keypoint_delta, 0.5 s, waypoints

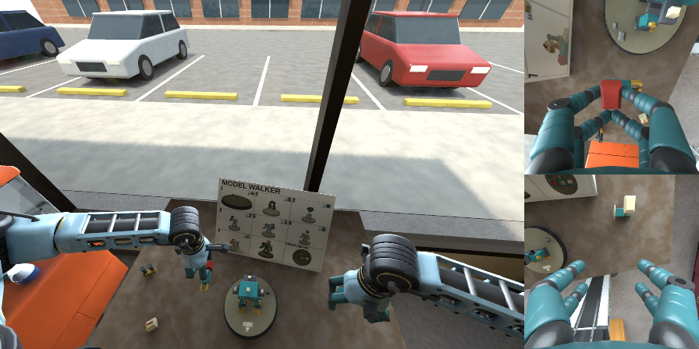R 214 541 140, 0 100 -1, 96 0 -28, 69, tips 19 -43 131, 19 43 131, -19 43 131, -19 -43 131. L -182 601 254, -3 100 2, 2 2 -100, 19, tips 19 17 130, 19 -18 131, -19 -5 126, -19 5 126. Base. Head 11 42. Camera 1598, 0 67 74, 100 0 0

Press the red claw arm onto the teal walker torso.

R500500502495500498504500496t500500500i500501500m500501500r500499500 L582490445497500514503501484t500480492i500530485m500515492r500485492 B500500500 E499500
